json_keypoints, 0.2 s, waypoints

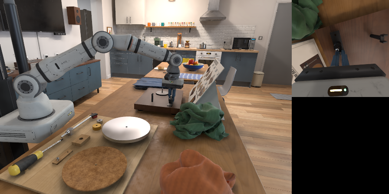R 753 158 62, -1 -1 -100, -93 36 1, 8. Base. Camera 649 -790 401, -4 94 -33, 100 5 2
{"arm": {"points": [754.3, 158.5, 182.0, 765.9, 152.8, 61.9, 740.2, 162.9, 62.1]}, "base": [0.0, 0.0, 0.000]}

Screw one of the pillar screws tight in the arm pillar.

{"arm": {"points": [754.0, 157.5, 181.7, 764.8, 152.9, 61.7, 741.8, 162.5, 61.8]}}
